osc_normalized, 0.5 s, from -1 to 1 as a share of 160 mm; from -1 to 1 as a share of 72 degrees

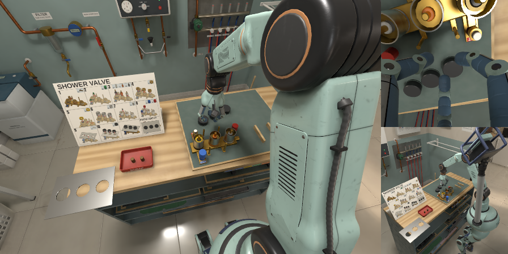R 469 -35 145, -1 1 -100, 76 65 0, 33, tips 0 -25 146, 21 12 147, -21 12 147. Base. Head -17 52. Camera 44 188 669, 59 -18 -78, -30 -96 0

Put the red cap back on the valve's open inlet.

[-0.032, -0.779, -0.092, 0.000, 0.000, 0.000, 0.38, 0.000, -0.032, 0.000, 0.025, 0.013, 0.000, -0.025, 0.013, 0.000, 0.000, 0.000, 0.000, 0.000, 0.000]
